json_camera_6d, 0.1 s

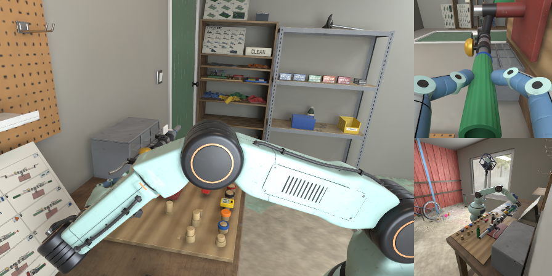R -236 128 752, 17 -35 92, -54 75 38, 25, tips 0 -21 145, 16 10 146, -19 10 146. Base. Camera 1410, 5 -94 -34
{"arm": {"position": [-0.236, 0.128, 0.752], "rotation": [0.825, 0.562, 0.059, -0.539, 0.752, 0.381], "gripper": 0.025, "thumb": [0.000, -0.021, 0.145], "index": [0.016, 0.010, 0.146], "middle": [-0.019, 0.010, 0.146]}, "base": [0.000, 0.000, 0.000]}

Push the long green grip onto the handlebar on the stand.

{"arm": {"position": [-0.230, 0.119, 0.780], "rotation": [0.825, 0.562, 0.059, -0.539, 0.752, 0.379], "gripper": 0.011, "thumb": [-0.001, -0.002, 0.136], "index": [-0.006, -0.002, 0.134], "middle": [0.005, -0.005, 0.131]}, "base": [0.000, 0.000, 0.000]}
